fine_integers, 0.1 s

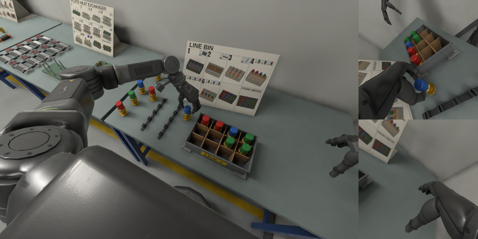R 425 -331 1025, 0 0 -100, 100 1 0, 96, tips 15 -12 123, 21 106 124, 4 106 125, -13 107 122, -28 104 102. L 456 199 930, -1 1 -100, 1 100 1, 41, tips 15 -19 124, 24 -75 125, 6 -75 125, -10 -41 66, -21 -39 60. Base. Head 28 56. Camera 54 33 1475, 49 26 -83, 47 -88 0
42530,-33137,102537,-22103,-22276,-16,9600,1495,-1197,12308,2111,10566,12424,395,10619,12530,-1254,10669,12162,-2815,10436,10223,45568,19860,92998,-78,-31359,-97,4105,1505,-1865,12429,2363,-7475,12521,605,-7465,12507,-973,-4060,6557,-2147,-3864,5982,0,0,0,4881,9764

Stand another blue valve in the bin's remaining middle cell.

42515,-33129,102547,-22109,-22282,-23,9600,1493,-1193,12310,2113,10562,12425,394,10616,12531,-1256,10666,12164,-2816,10434,10224,45535,19843,92583,-77,-31371,-99,4119,1517,-1809,12431,2358,-7452,12517,601,-7483,12500,-974,-4058,6515,-2127,-3859,5988,11,-2,4,4879,9762
